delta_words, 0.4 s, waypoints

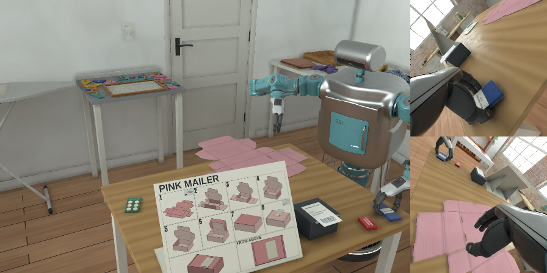R 350 663 1609, 0 100 0, -22 0 -97, 40, tips 16 20 124, 21 74 125, 4 76 125. L 674 786 1128, 0 100 0, 97 0 23, 52, tips 15 -13 125, 21 -81 126, 4 -80 125. Base. Camera 801, 1 41 91, 100 -1 0

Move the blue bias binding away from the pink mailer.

R right 0 open 2t500498500i500500500m500499500 L left 1 up 10 tipaway 0 open 1i500499500m500500500
